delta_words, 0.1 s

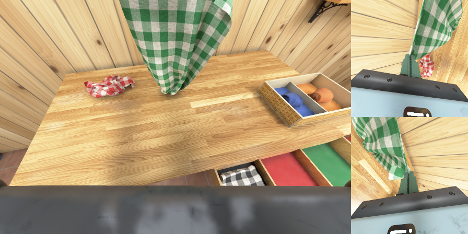R 127 27 404, -5 67 74, -2 -74 67, 2. L -126 22 398, 3 67 75, 0 75 -67, 2. Base. Head 0 55. Camera 1248, 0 82 57, 100 0 0

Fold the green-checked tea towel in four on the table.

R right 14 up 48 away 3 tipaway 8 cw 3 tipright 1 close 2 L left 14 up 49 away 4 tipaway 8 ccw 2 tipleft 1 close 2 B500500500
